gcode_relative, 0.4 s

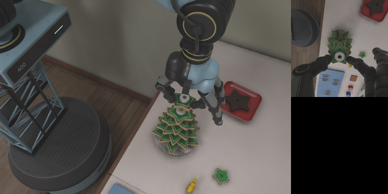R 702 -12 246, -2 4 -100, 100 8 -1, 38, tips 0 -32 176, 30 97 176, 0 29 178, -30 98 175. Camera 746 -380 759, -23 54 -81, 92 39 0

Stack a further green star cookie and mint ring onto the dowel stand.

G91 G1 X0.4 Y0.3 Z-8.2 A0.0 B0.0 C0.0 S23.7
